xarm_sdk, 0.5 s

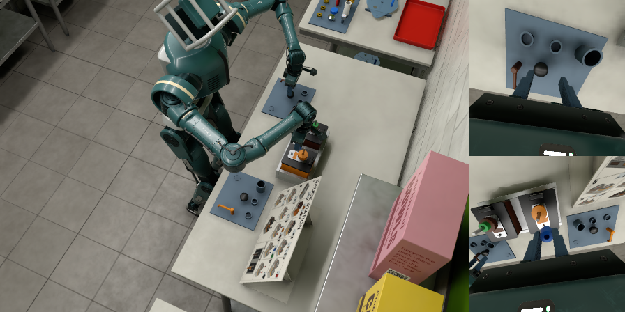R 501 -95 241, -1 -1 -100, 1 -100 1, 23. L 351 283 86, 0 0 -100, 0 -100 0, 51. Base. Camera 664 -1018 1679, -22 46 -86, 91 41 -2
right.set_servo_cartesian([501.1, -95.0, 240.8, 179.6, 0.6, 0.3])
right.set_gripper_position(175)
left.set_servo_cartesian([350.5, 283.0, 85.8, 179.8, 0.2, 0.3])
left.set_gripper_position(390)
base.move(0.0, 0.0, 0.0)

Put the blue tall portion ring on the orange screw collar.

right.set_servo_cartesian([523.7, -81.1, 234.5, 180.0, 0.0, 0.3])
right.set_gripper_position(0)
left.set_servo_cartesian([344.8, 288.7, 59.9, 179.9, 0.1, 0.3])
